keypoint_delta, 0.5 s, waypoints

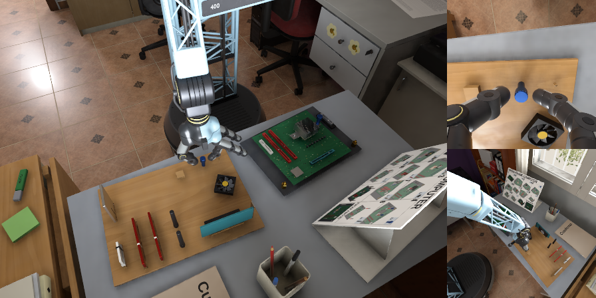R -72 761 550, 0 100 0, 96 0 29, 30, tips 0 -28 176, 30 125 156, 0 26 178, -30 124 157. Camera 1552, -1 79 61, 100 1 0

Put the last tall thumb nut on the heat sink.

R500500500519500506481500494t500509500i500498503m500490499r500499501
